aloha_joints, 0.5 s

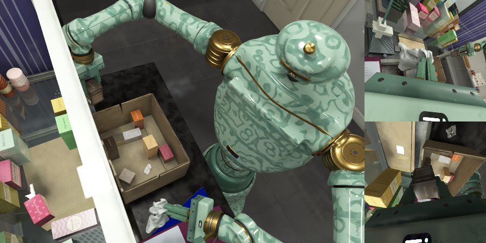R joints 95 84 -85 93 135 -103 -56, 433 -482 381, 13 24 -96, -98 -12 -16, 49. L joints 73 46 -73 117 77 -38 58, 496 20 412, 41 -81 -42, -58 -59 57, 3. Torso joints 364. Base. Camera 634 102 1171, -40 -31 -86, -74 66 11
[1.275, 0.796, -1.277, 2.044, 1.347, -0.656, 1.011, 0.02, 1.664, 1.460, -1.476, 1.625, 2.352, -1.803, -0.982, 0.44, 0.364, 0.000, 0.000, 0.000]

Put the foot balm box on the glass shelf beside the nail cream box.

[1.277, 0.797, -1.275, 2.049, 1.347, -0.659, 1.015, 0.05, 1.756, 1.057, -1.632, 0.967, 2.385, -1.928, -0.759, 0.35, 0.363, 0.000, 0.000, 0.000]
